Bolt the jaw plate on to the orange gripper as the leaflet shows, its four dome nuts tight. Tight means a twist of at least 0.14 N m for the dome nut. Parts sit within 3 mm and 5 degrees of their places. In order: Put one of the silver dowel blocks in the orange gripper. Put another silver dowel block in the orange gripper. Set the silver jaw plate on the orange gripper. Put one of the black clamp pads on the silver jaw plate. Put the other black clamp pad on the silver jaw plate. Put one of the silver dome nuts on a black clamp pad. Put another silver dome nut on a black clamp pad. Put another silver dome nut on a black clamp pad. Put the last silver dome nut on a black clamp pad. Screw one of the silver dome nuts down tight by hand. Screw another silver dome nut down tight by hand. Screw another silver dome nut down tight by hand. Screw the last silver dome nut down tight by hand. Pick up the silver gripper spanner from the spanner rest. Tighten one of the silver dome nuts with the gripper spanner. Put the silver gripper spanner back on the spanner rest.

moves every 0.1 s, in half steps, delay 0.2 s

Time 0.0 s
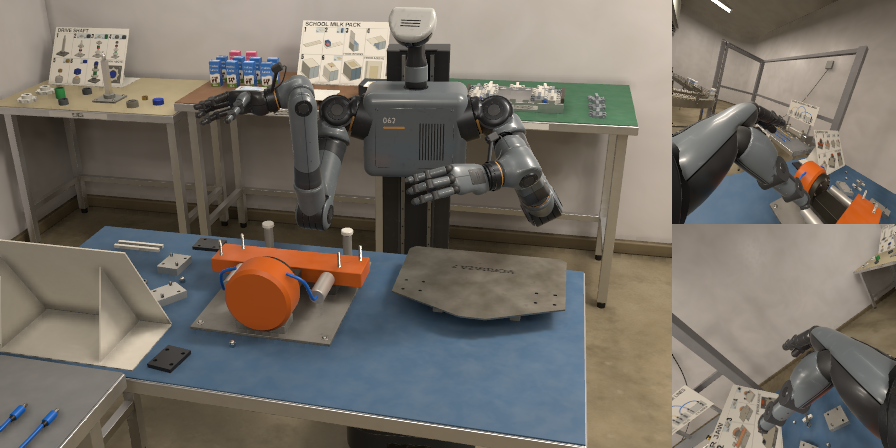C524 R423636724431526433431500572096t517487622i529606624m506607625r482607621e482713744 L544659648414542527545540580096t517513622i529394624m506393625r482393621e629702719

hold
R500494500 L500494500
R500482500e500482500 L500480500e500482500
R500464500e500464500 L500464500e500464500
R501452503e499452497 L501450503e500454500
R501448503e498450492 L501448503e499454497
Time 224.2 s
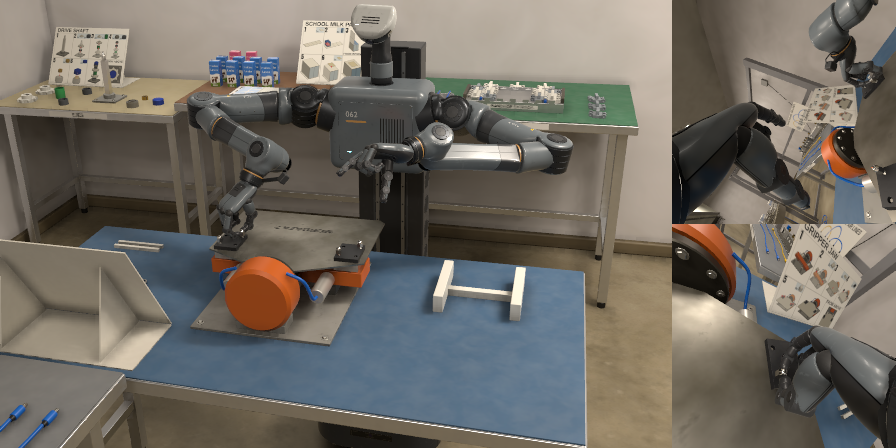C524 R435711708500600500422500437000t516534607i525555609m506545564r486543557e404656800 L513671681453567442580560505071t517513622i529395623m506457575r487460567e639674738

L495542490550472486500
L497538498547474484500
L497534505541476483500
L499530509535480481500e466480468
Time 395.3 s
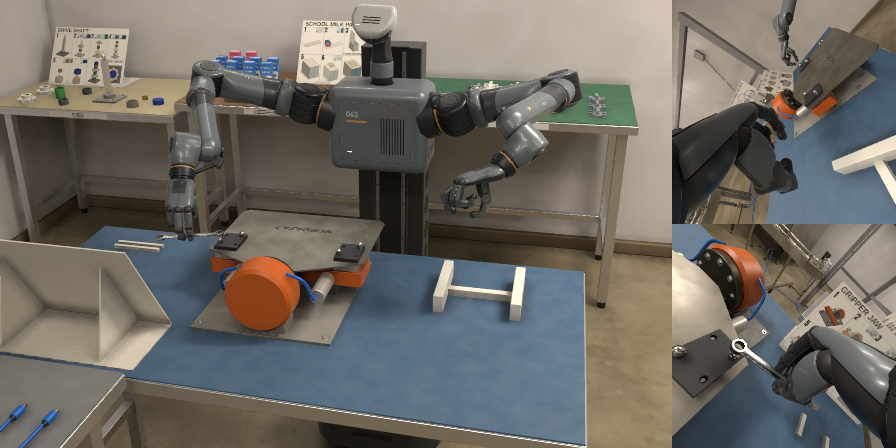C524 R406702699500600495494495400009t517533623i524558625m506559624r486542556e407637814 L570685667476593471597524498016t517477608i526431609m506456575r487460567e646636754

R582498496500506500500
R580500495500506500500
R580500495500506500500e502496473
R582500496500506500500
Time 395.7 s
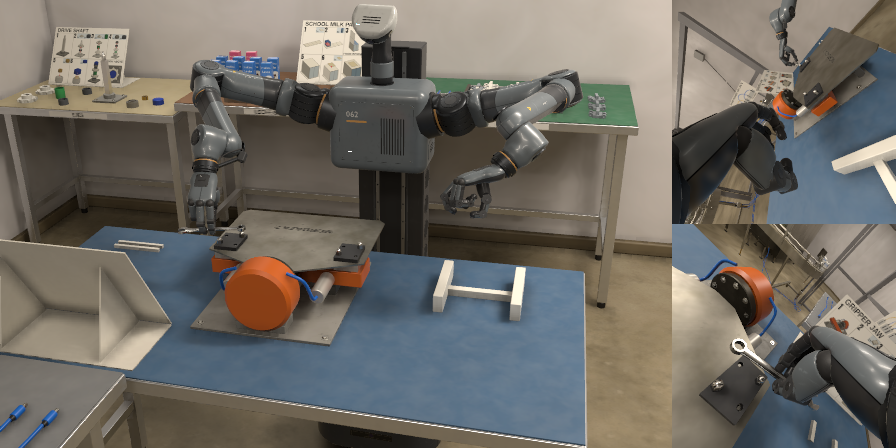C524 R421699698500600495489495401009t517533623i524558625m506559624r486542556e407636812 L570685667476593471597524498016t517477608i526431609m506456575r487460567e646636754

R582498496500504500500
R578502496500504500500
R558516498500504500500
R536530498500504500500
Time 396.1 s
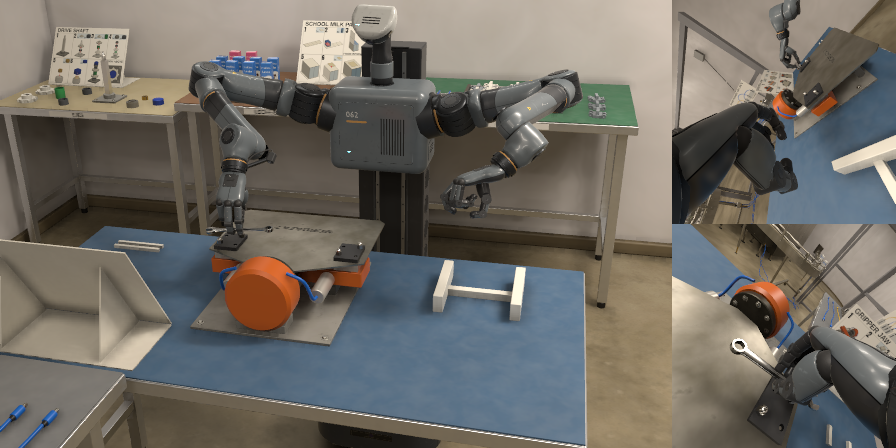C524 R439699697499600495485495401009t517533623i524558625m506559624r486542556e407636806 L570685667476593471597524498016t517477608i526431609m506456575r487460567e646636754

R516530500
R506520501
R501510503
hold
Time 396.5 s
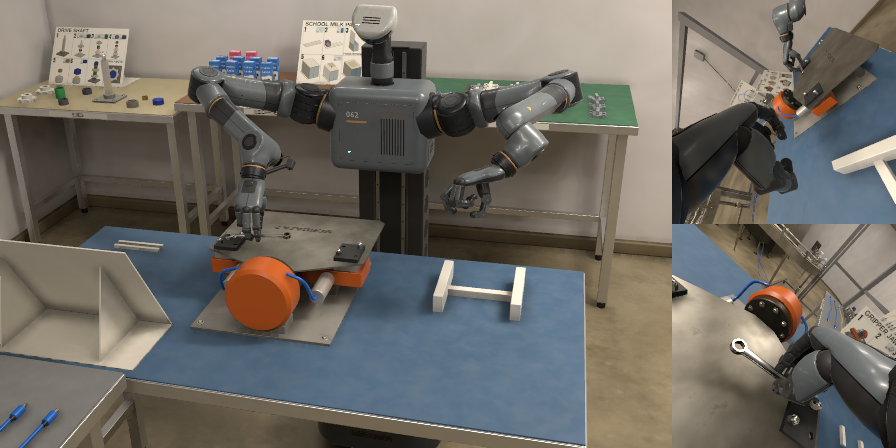C524 R448704696499600495482495402009t517533623i524558625m506559624r486542556e407638800 L570685667476593471597524498016t517477608i526431609m506456575r487460567e646636754

R500500500
hold
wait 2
R500502500
R497506501
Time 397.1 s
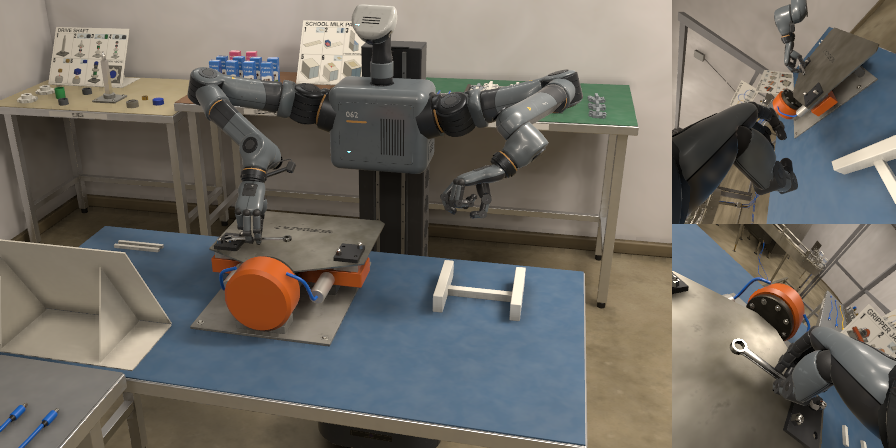C524 R448706696499600495483495402009t517533623i524558625m506559624r486542556e407639799 L570685667476593471597524498016t517477608i526431609m506456575r487460567e646636754

R497510501
R497512501
R500510500
R500506500
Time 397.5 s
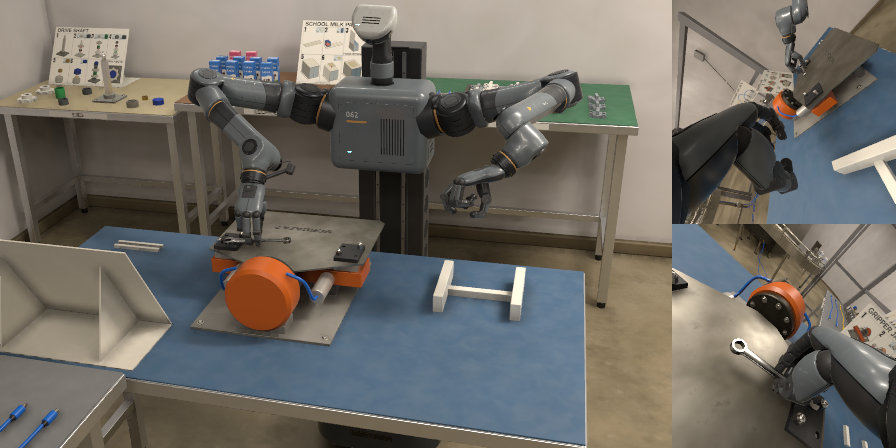C524 R447707696499600495483495402009t517533623i524558625m506559624r486542556e407639799 L570685667476593471597524498016t517477608i526431609m506456575r487460567e646636754

hold
hold
hold
hold
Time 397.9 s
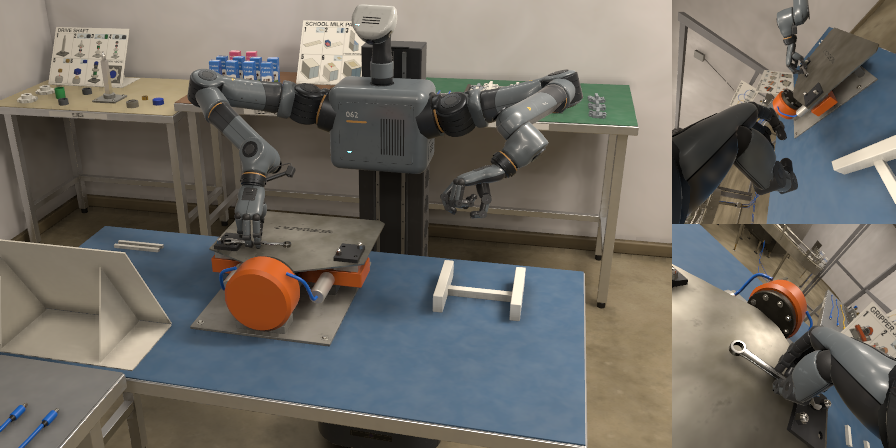C524 R447709696499600495483495402009t517533623i524558625m506559624r486542556e407640799 L570685667476593471597524498016t517477608i526431609m506456575r487460567e646636754

hold
R495500501
R491500504
R489500503
R492500502i499492498m500497500r500501500
R491500499
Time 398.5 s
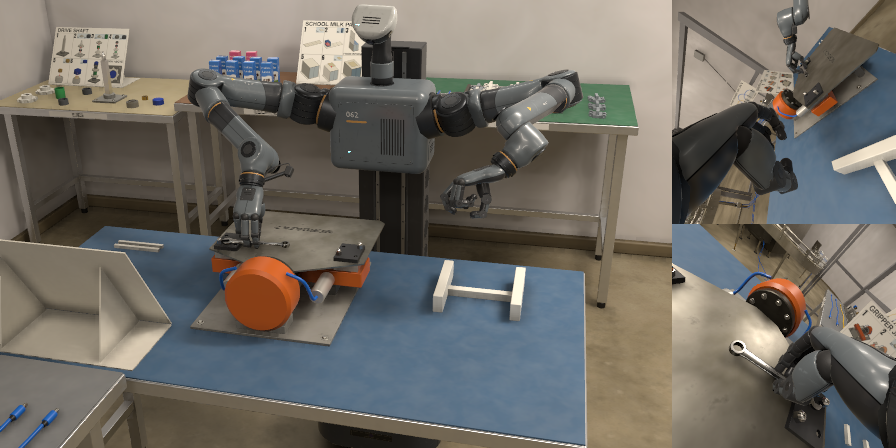C524 R446709696499600495483495402009t517533623i524558625m506559624r486542556e407640800 L570685667476593471597524498016t517477608i526431609m506456575r487460567e646636754

R492500498500502500500
R489498498500504500500
R490498497500504500500
R490500497500506500500
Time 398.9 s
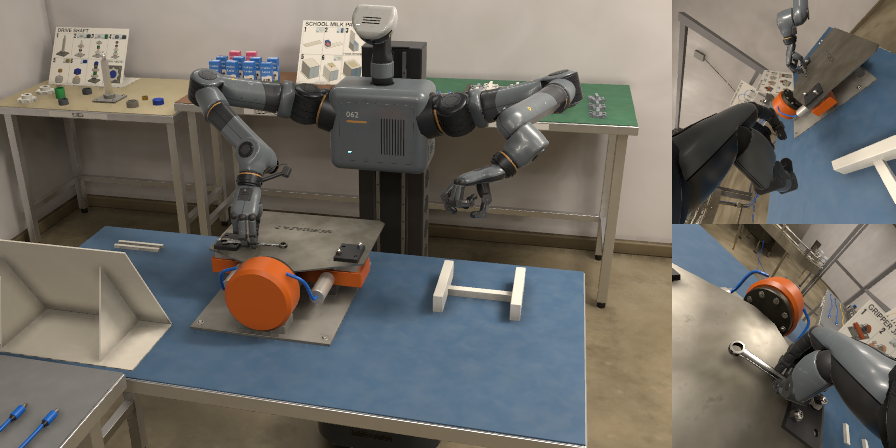C524 R445709696499600495482495402009t517532623i524558625m506559625r486543556e407640800 L570685667476593471597524498016t517477608i526431609m506456575r487460567e646636754

R491500495500506500500
R493500496500506500500
R493500496500508500500
R495500497
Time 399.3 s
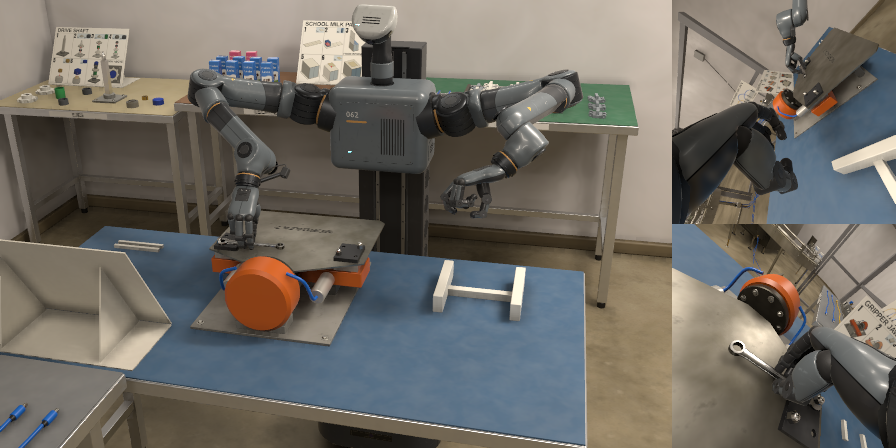C524 R443709695499600495478495403009t517532623i524558625m506558625r486543556e407640800 L570685667476593471597524498016t517477608i526431609m506456575r487460567e646636754

R497500498500504500500
hold
R498500499
hold
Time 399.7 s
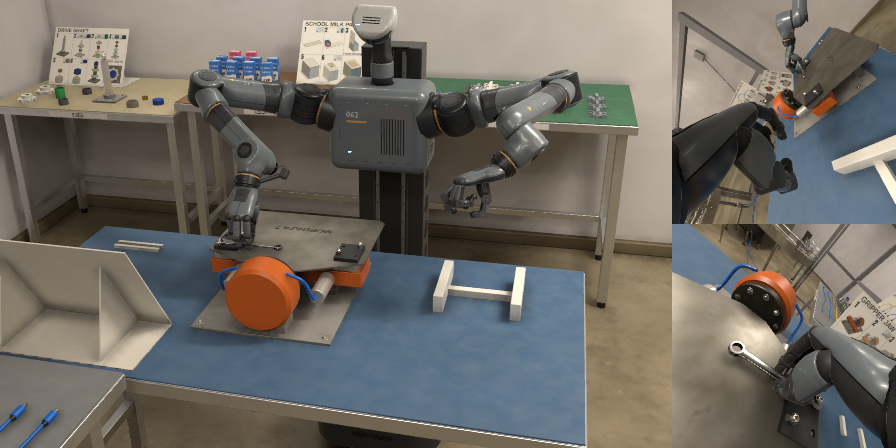C524 R442709694499600495474495404009t517532623i524557625m506558625r486543556e407640799 L570685667476593471597524498016t517477608i526431609m506456575r487460567e646636754

hold
Rt500510497m500497498
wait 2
R497498501
R497498501
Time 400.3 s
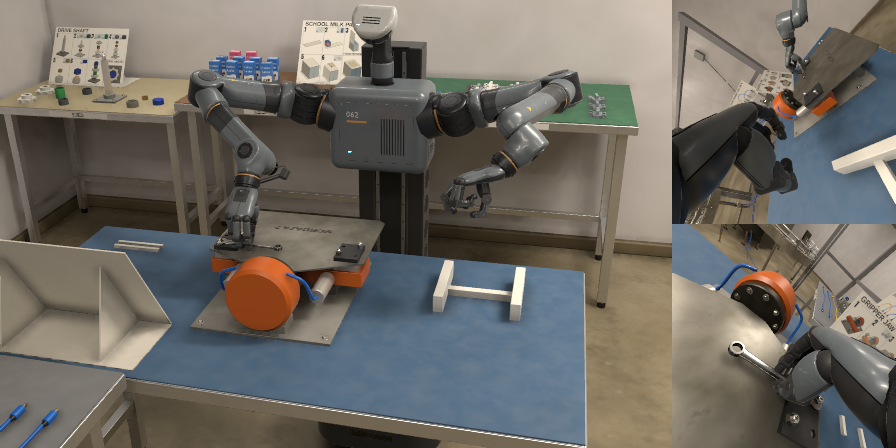C524 R442709694499600495474495404009t517532623i524557625m506558624r486543556e407640799 L570685667476593471597524498016t517477608i526431609m506456575r487460567e646636754

R497498498499504502500
R495500497499508502500e502494492
R494500494500510500500
R494500491500514500500
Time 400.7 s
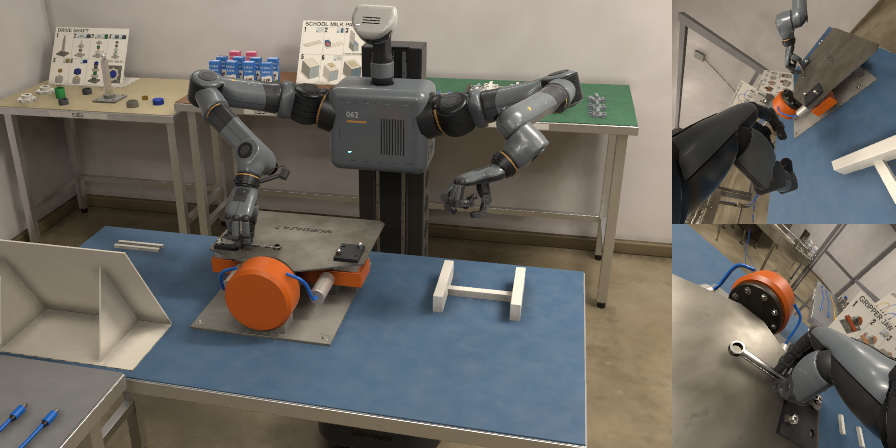C524 R442709694498600495472494404009t517532623i524557625m506558624r486543556e407640799 L570685667476593471597524498016t517477608i526431609m506456575r487460567e646636754

R493500489500520500500
R492500486500524500500
R492500483500524500500
R490500485499522502500
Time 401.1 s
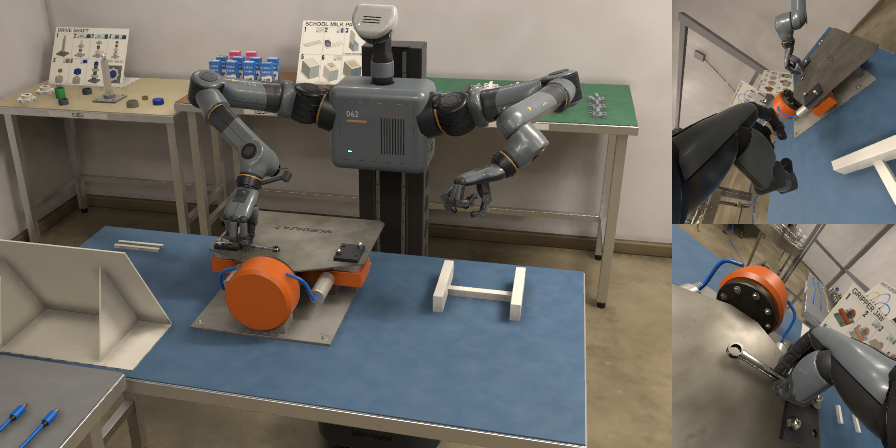C524 R441709692498600495461495408009t517531623i524556625m506558624r486543556e407640796 L570685667476593471597524498016t517477608i526431609m506456575r487460567e646635754

R492500490499514502500
Ri500495498m500499500
hold
hold
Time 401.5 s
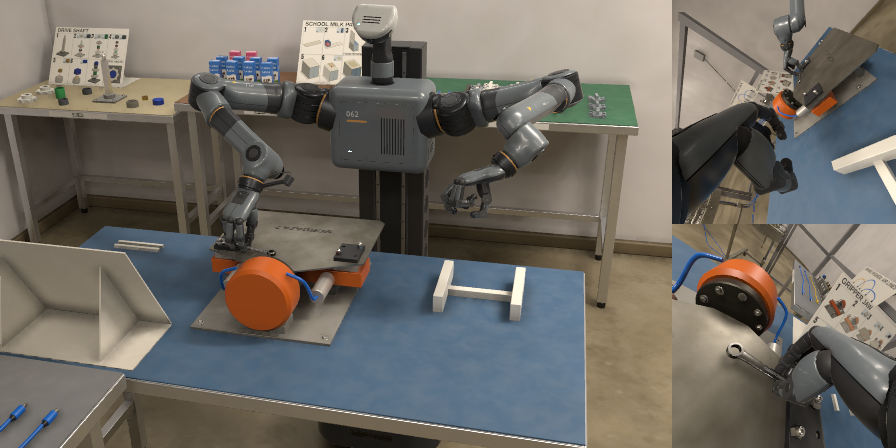C524 R440709690498600495450495414009t517531623i524556625m506557624r486543556e408641791 L570685667476593471597524498016t517477608i526431609m506456575r487460567e646635754

R497500498
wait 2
R498500503500492500500
R502500508500484500500
R506500506500488500500t502513497
R511500502
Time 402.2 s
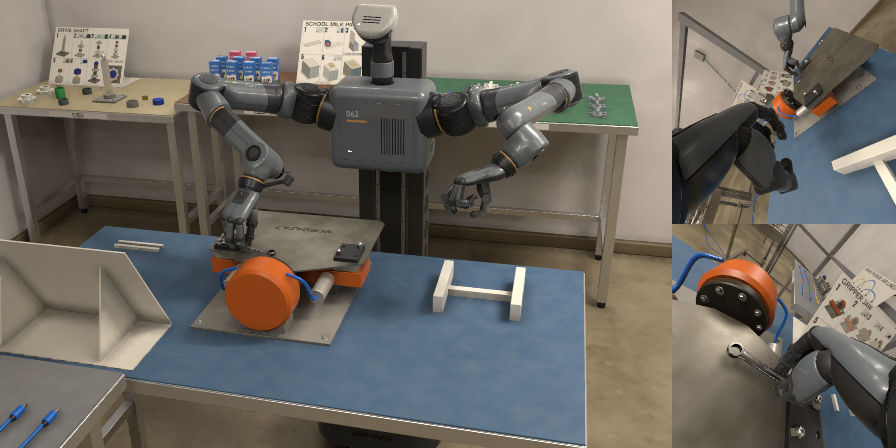C524 R440709690497600495452494413009t517531623i524556625m506558624r486543556e408641792 L570685667476593471597524498016t517477608i526431609m506456575r487460567e646635754

R520498498
R526496495
R521482496
R512468500500502500500t501510497m500497498
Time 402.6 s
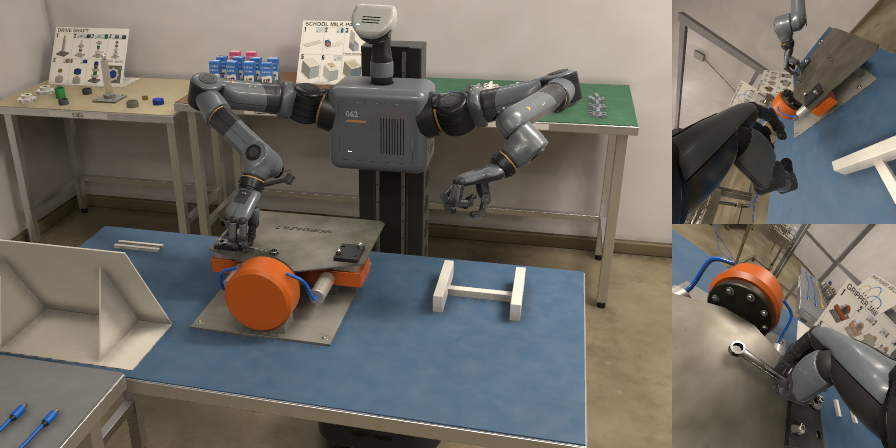C524 R442709691498600495456494410009t517532623i524557625m506559624r486543556e408641792 L570685667476593471597524498016t517477608i526431609m506456575r487460567e646635754

R518470504500512500500
R532482505500524500500e514488469
R544494505500530500500
R545500504501530503500
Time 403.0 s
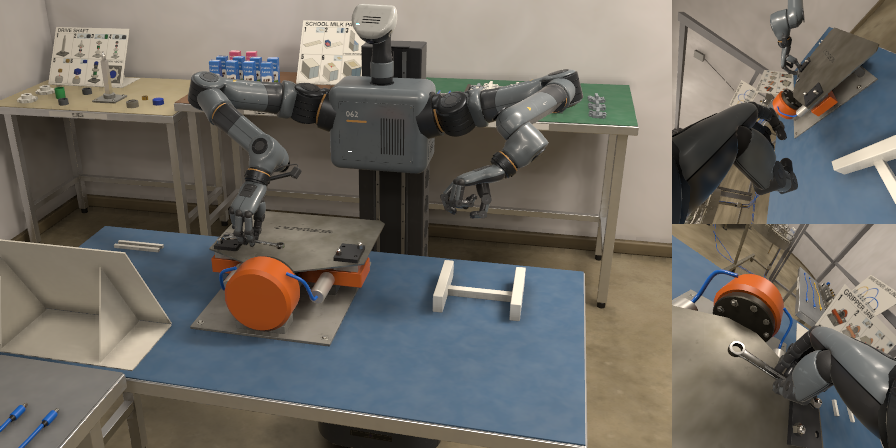C524 R446704691498600495453494412009t517532623i524557625m506559624r486543556e409639790 L570685667476593471597524498016t517477608i526431609m506456575r487460567e646635754

R533510504502526501500
R517520503500520500500
R505522503500512500500
R502518501
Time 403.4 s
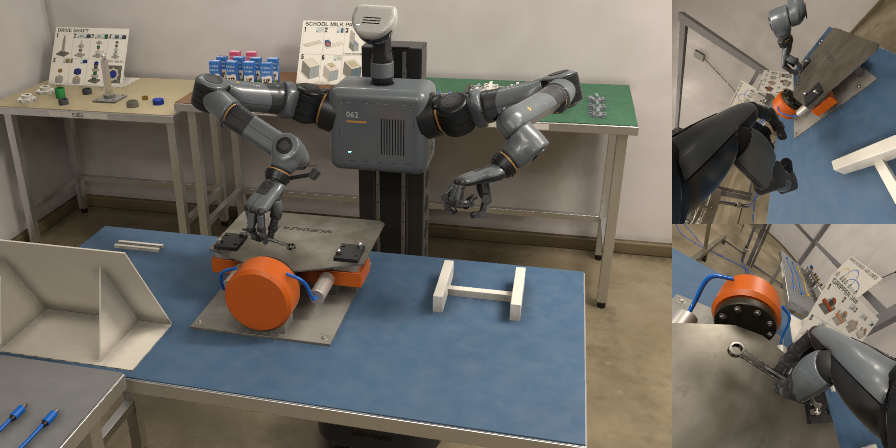C524 R455704692497600496435495424009t517532623i524557625m506559624r486543556e413639780 L570685667476593471597524498016t517477608i526431609m506456575r487460567e646636754

R500510500
hold
hold
hold
